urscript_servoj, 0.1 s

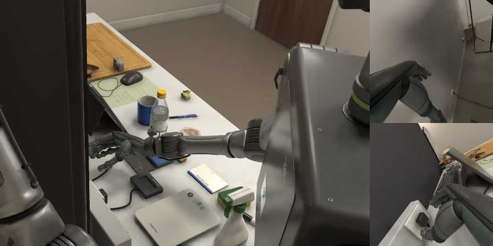R joints -1 37 58 150 -25 -44, 587 -585 843, 68 62 -39, 69 -72 5, 67, tips 18 13 148, 25 98 149, 5 98 149, -15 99 145, -32 101 130. L joints 60 -16 93 -19 -114 15, 709 -27 1254, 0 0 -100, -100 0 0, 114, tips 18 13 147, 25 -124 148, 5 -124 149, -15 -125 145, -33 -123 122. Torso joints 897. Camera 235 470 1787, 7 -81 -58, -98 -16 11
servoj([-0.0171, 0.6388, 1.0190, 2.6158, -0.4307, -0.7687]) # right
rq_move(105) # right
set_thumb([0.018, 0.013, 0.148]) # right
set_index([0.025, 0.098, 0.149]) # right
set_middle([0.005, 0.098, 0.149]) # right
set_ring([-0.015, 0.099, 0.145]) # right
set_little([-0.032, 0.101, 0.130]) # right
servoj([1.0465, -0.2808, 1.6209, -0.3314, -1.9845, 0.2616]) # left
rq_move(0) # left
set_thumb([0.018, 0.013, 0.147]) # left
set_index([0.025, -0.124, 0.148]) # left
set_middle([0.005, -0.124, 0.149]) # left
set_ring([-0.015, -0.125, 0.145]) # left
set_little([-0.033, -0.123, 0.122]) # left
set_torso([0.897])

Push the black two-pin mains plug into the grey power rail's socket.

servoj([-0.1098, 0.7237, 1.1521, 2.6394, -0.3984, -0.6925]) # right
rq_move(100) # right
set_thumb([0.018, 0.012, 0.148]) # right
set_index([0.025, 0.099, 0.149]) # right
set_middle([0.005, 0.100, 0.149]) # right
set_ring([-0.015, 0.100, 0.145]) # right
set_little([-0.032, 0.102, 0.130]) # right
servoj([1.0464, -0.2792, 1.6192, -0.3301, -1.9828, 0.2621]) # left
